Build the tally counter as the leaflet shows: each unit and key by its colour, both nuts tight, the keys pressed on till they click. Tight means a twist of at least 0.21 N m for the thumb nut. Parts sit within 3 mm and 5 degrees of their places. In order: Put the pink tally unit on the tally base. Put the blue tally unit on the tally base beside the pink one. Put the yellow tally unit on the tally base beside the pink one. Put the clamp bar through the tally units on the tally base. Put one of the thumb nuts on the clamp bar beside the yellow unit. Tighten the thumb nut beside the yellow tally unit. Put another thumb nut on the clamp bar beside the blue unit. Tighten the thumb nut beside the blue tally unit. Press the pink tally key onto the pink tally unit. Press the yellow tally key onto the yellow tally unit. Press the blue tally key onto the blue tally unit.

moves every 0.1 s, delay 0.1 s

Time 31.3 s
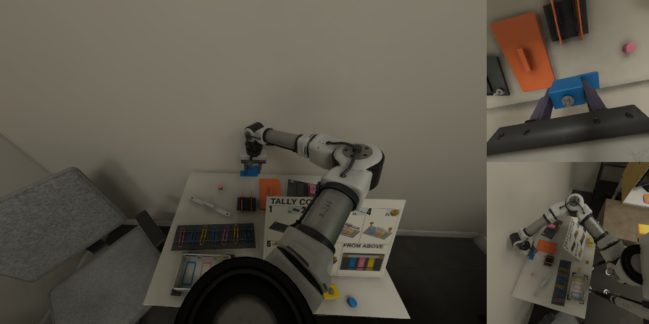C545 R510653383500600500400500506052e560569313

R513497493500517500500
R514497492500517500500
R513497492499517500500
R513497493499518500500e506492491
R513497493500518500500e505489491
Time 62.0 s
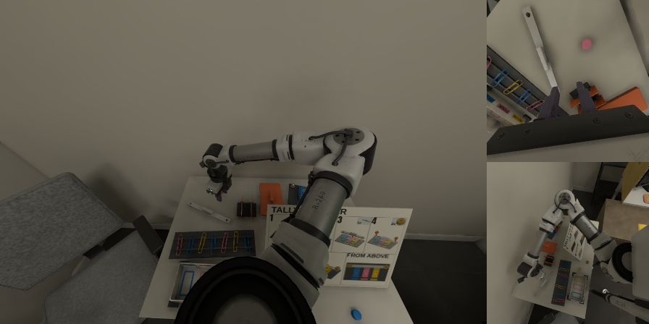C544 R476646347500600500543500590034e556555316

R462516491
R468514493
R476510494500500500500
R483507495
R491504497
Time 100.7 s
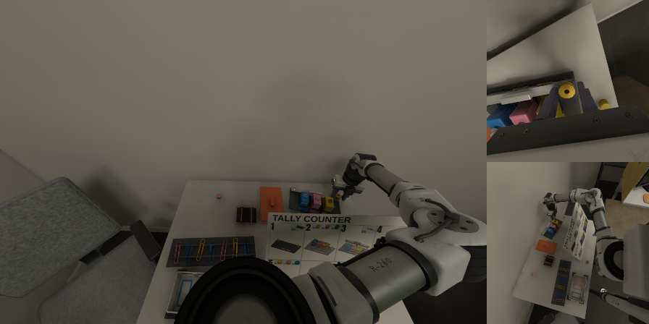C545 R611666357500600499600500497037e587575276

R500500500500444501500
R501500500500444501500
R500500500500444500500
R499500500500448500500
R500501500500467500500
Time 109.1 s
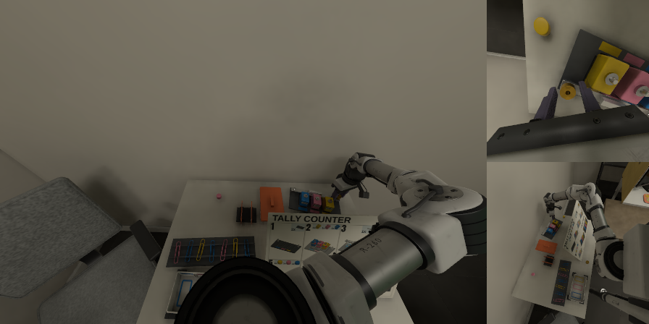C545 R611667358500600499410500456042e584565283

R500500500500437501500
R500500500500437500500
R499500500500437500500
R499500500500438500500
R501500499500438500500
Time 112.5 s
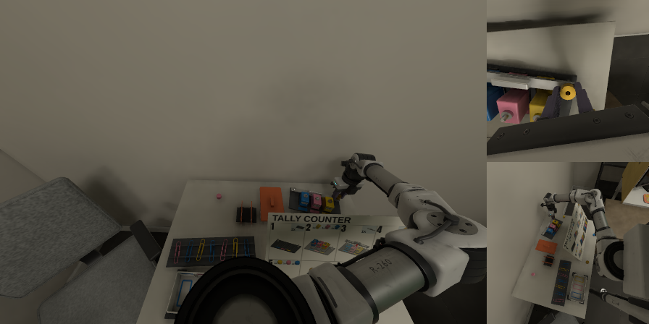C545 R611667358501600500599499512027e587576277

R500500500500523500500
R500500500500534500500
R500500500500538500500
R500500500500539500500
R500500500500539500500
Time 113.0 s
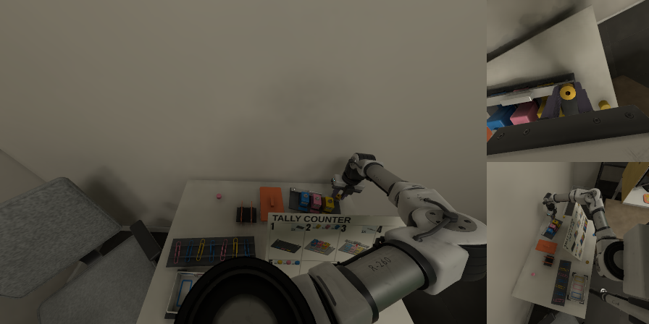C545 R611667358500600499596499471027e587575277

R500500500500539500500
R500500500500539499500
R501500500500539499500
R500500500500539500500
R500500500500539500500
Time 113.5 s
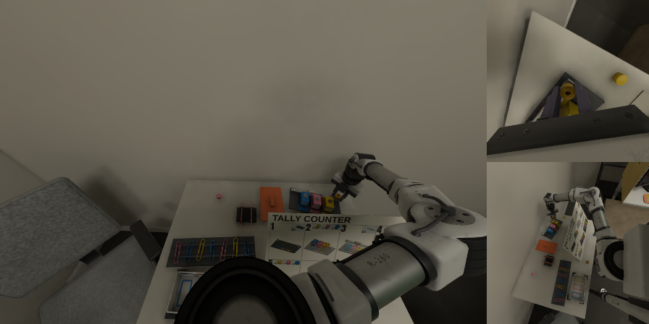C545 R611667358500600499554499416027e586572279

R500500500500538500500
R500500500500538500500
R500500500500539499500
R500500500500539499500
R500500500500530500500
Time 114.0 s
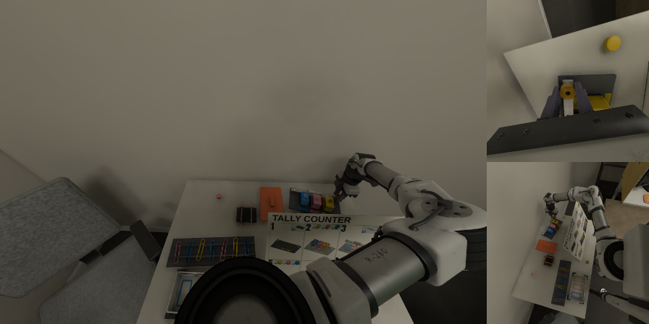C545 R611667358500600499487499401027e586570280

R500500500500515500500
hold
R500500500500501500500
hold
hold
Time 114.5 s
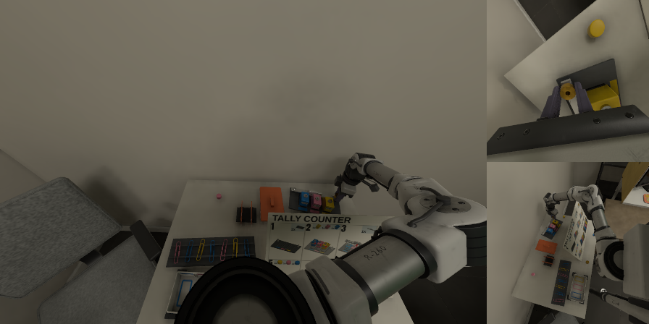C545 R611667358500600499461499408027e585569281

R500500500500500500515
hold
hold
hold
hold
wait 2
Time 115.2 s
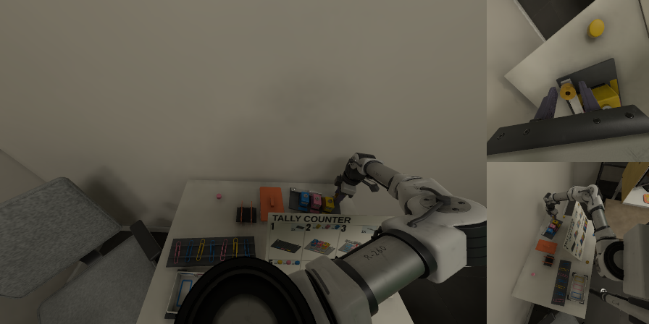C545 R611667358500600499460499408042e585569281

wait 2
R500500500500487500500
R500500500500465500500
R500500500500448500500
R500500500500443500500
R500500500500442501500
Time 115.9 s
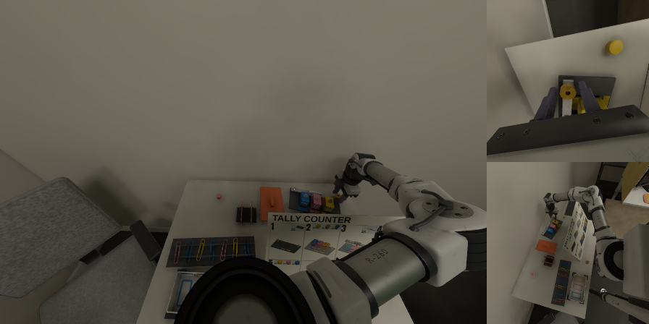C545 R611667358501600499512499401042e586570280

R500500500500454501500
R500500499500476500500
R500500500
hold
hold
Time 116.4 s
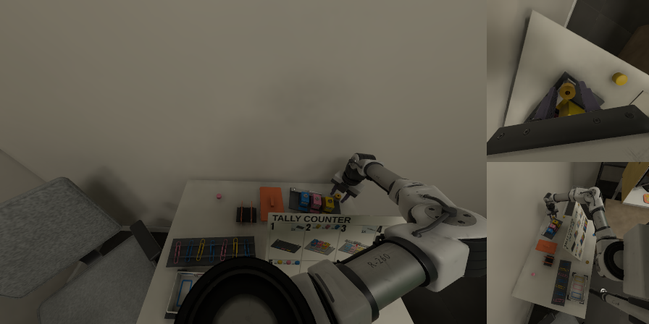C545 R611667357500600500560499420042e587573278

hold
R500500500500500500495
hold
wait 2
R500500500500500500495
hold
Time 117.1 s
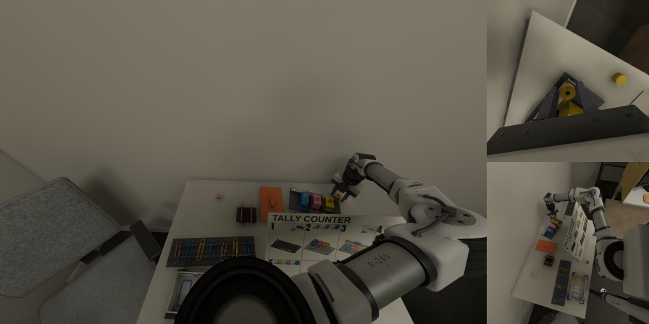C545 R611667357500600500560499420037e586573278

R500500500500500500495
hold
R500500500500500500495
hold
hold
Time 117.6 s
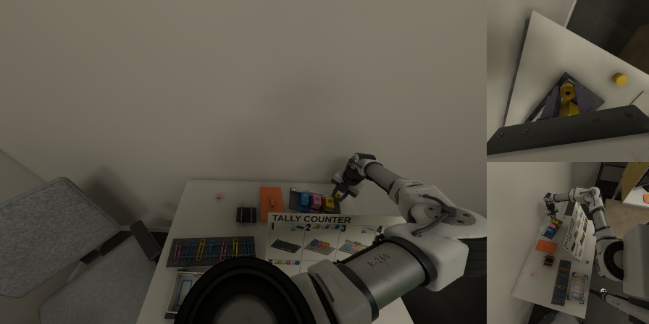C545 R611667358500600500560500420027e586573278

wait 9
R500500500500500500515
hold
hold
hold
hold
hold
hold
R500500500500500500495
hold
hold
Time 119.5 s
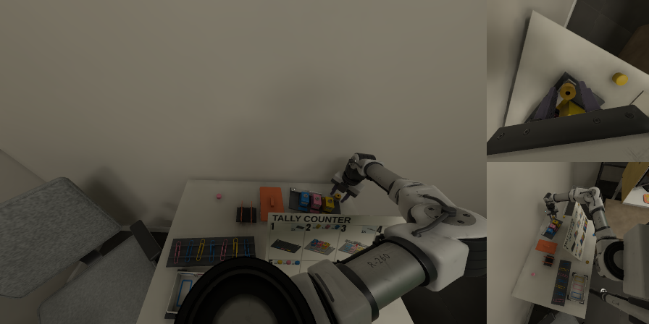C545 R611667358500600500560500420042e586573278

R500500500500500500495
hold
R500500500500500500495
hold
R500500500500500500495
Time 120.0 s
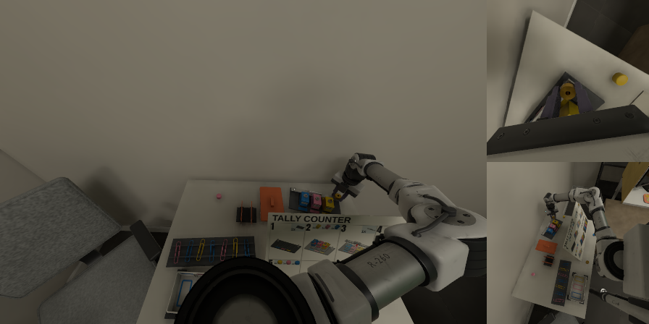C545 R611667358500600500560500420027e586573278

hold
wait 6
R500500500500503500500
R500500500500510500500
R500500500500515500500
R500500500500516500500
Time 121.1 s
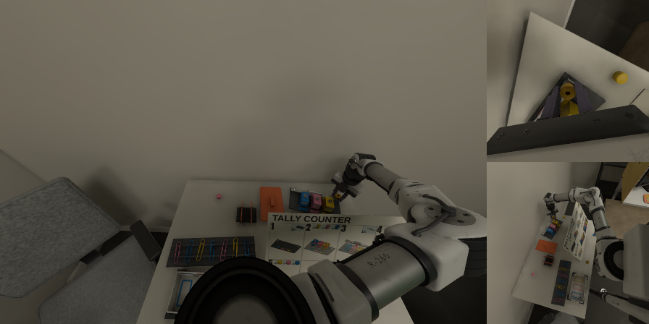C545 R611667358500600500555500417027e586572278

R500500500500516500500
R500500500500516500500
R500500500500516500500
R500500500500516500500
R500500500500516500500
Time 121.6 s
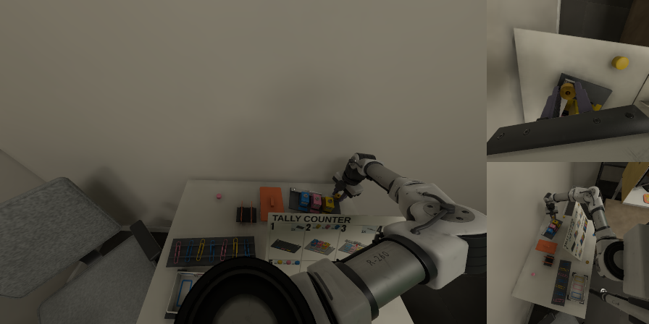C545 R611667358500600500529500404027e586571279

R500500500500516500500
R500500500500516500500
R500500500500516500500
R500500500500516500500
R500500500500516500500
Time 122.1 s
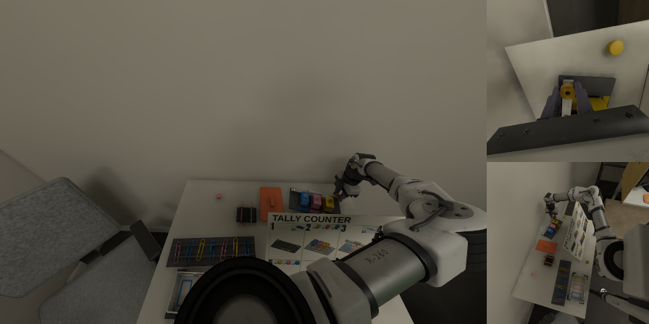C545 R611667358500600499500499400027e586570280

R500500500500516499500
R500500500500516499500
R500500500500516500500
R500500500500516500500
R500500500500513500500
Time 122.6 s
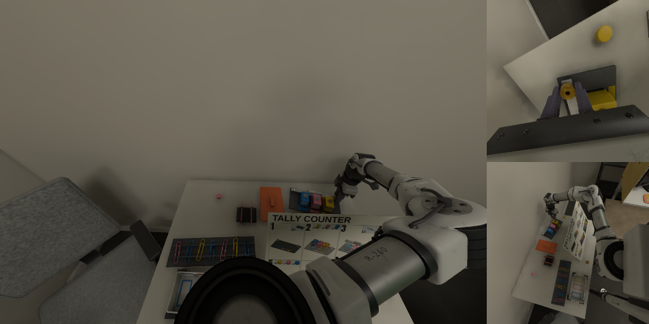C545 R611667358500600499472500404027e585569280

hold
hold
hold
R500500500500508500500
R500500500500523500500
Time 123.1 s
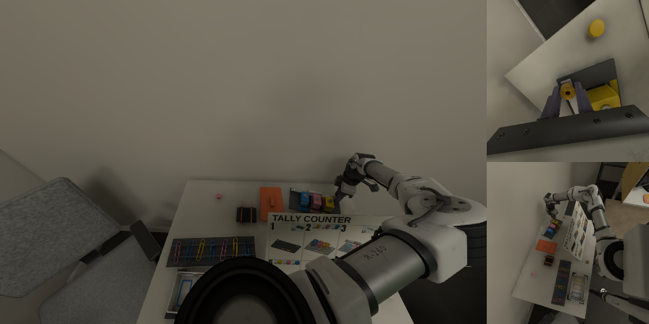C545 R611667358500600499460500408027e585568281

R500500500500535500500
R500500500500538500500
R500500500500539500500
R500500500500539500500
R500500500500539499500
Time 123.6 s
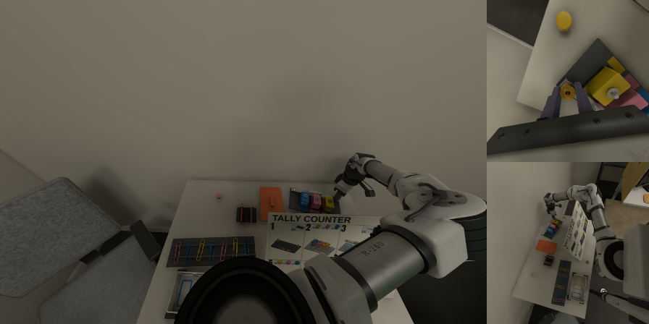C545 R611667358500600499418500443027e584566282

R500500500500536499500
R500500500500523500500
R500500500500509500500
hold
hold
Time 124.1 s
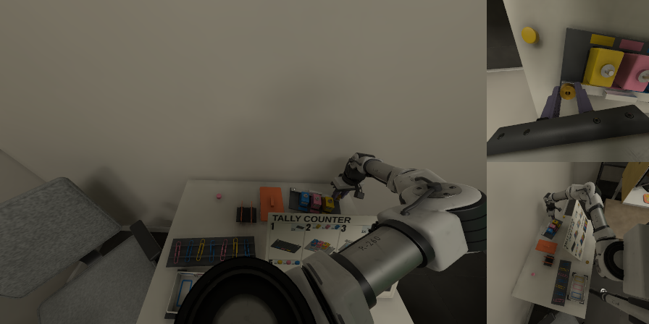C545 R611667358500600499401500488027e583564284

R500500500500500500515
hold
hold
hold
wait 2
R500500500500487500500
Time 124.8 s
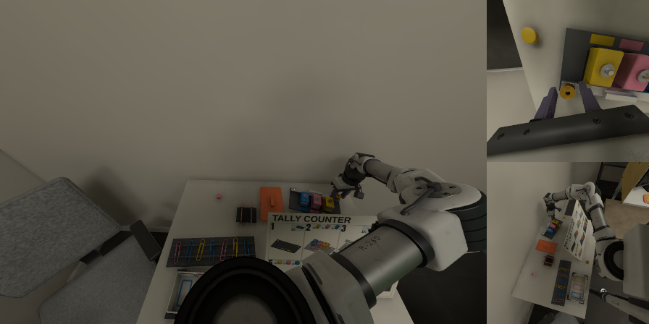C545 R611667358500600499401500488042e583564284

R500500500500463500500
R500500500500445500500
R500500500500438500500
R500500500500437500500
R500500500499437500500
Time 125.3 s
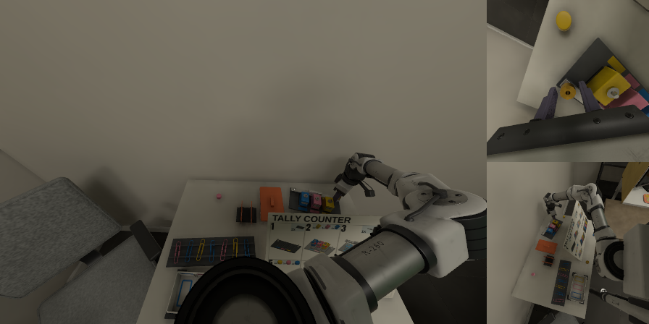C545 R611667358501600500438500421042e585568281

R500500500499437500500
R500501500500438501500
R500500499500438501500
R500500500500437500500
R500500501500437500500
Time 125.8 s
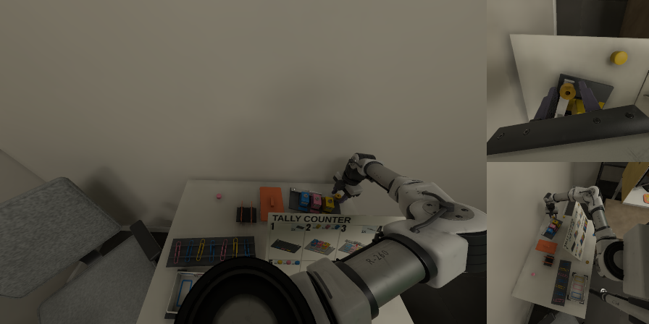C545 R611667357500600499533499406042e586571279

R500500500500438500500
R500500500500438501500
R500501500500437500500
R500500501500451500500
R500500500500475500500
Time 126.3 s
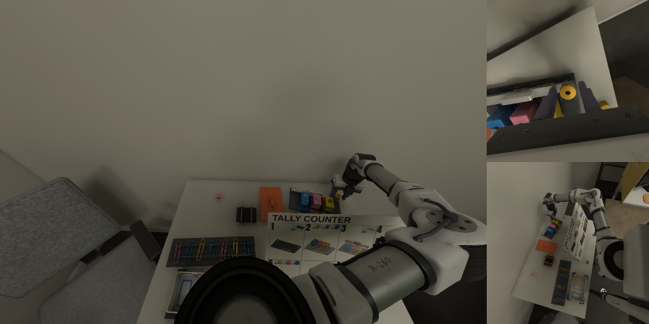C545 R611667358500600500599500489042e587575277

R500500500500493500500
hold
hold
hold
R500500500500500500495
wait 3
